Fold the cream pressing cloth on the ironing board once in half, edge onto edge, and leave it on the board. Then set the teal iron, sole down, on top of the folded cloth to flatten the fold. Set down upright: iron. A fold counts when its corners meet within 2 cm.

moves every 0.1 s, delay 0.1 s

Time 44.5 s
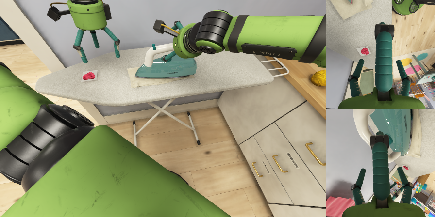C556 R510563363471561574517579441102e576513274 L445564352492599488546493412102e399517312

R529466455
R523473463
R513483477
R506492489
hold
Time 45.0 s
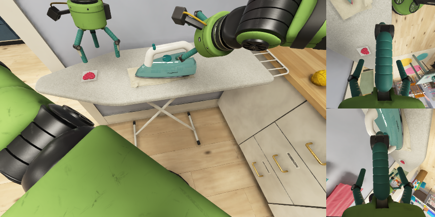C556 R519552349471561574517579441102e586505262 L445563353492599488546493412102e399517312

hold
hold
hold
hold
hold
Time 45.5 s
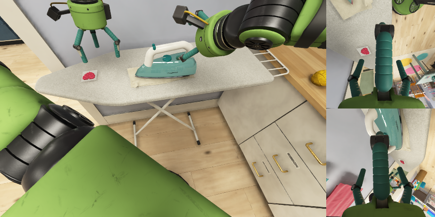C556 R519552349471562573517579441102e587504261 L445563352492599488546493412102e399517312

hold
hold
hold
hold
hold
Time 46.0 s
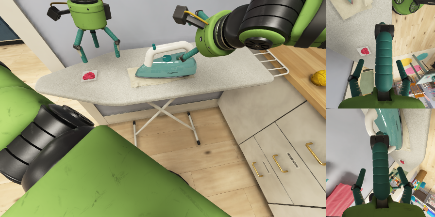C556 R519552349471562573517579441102e587505261 L445563352492599488546493412102e399517312

hold
hold
hold
hold
hold
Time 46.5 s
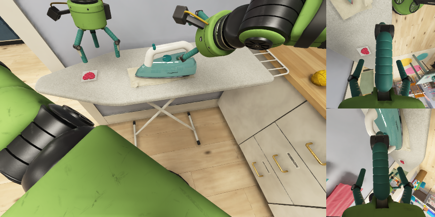C556 R519552349471562573517579441102e587505261 L445563352492599488546493412102e399517312

done
